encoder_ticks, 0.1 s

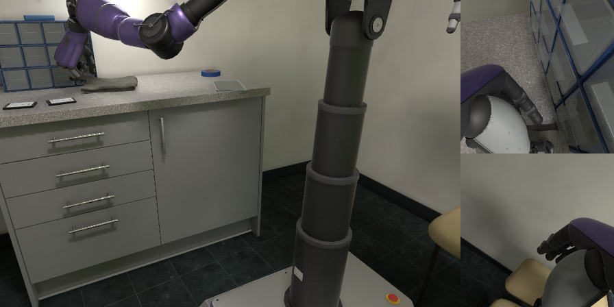R joints 65 3 -61 109 28 -117 72, 661 75 1198, 0 0 -100, 100 0 0, 168, tips 26 -19 216, 37 182 218, 7 183 219, -22 184 213, -49 181 180. L joints -48 15 120 71 34 -83 85, -547 1071 974, 41 49 -77, 86 7 50, 21, tips 26 -48 217, 27 -115 219, 11 -76 130, -17 -70 115, -37 -69 104. Torso joints 628. Camera -663 -636 1231, 43 82 -39, 89 -46 0
2788,2083,1354,3287,2367,715,2862,168,26,-19,216,37,182,218,7,183,219,-22,184,213,-49,181,180,1507,2215,3415,2858,2438,1100,3017,21,26,-48,217,27,-115,219,11,-76,130,-17,-70,115,-37,-69,104,628

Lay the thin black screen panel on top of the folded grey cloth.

2788,2083,1354,3287,2367,715,2862,168,26,-18,216,37,182,218,7,183,219,-22,184,213,-49,181,180,1509,2218,3414,2857,2437,1101,3019,22,26,-48,217,26,-116,219,10,-76,130,-17,-71,115,-37,-69,104,628
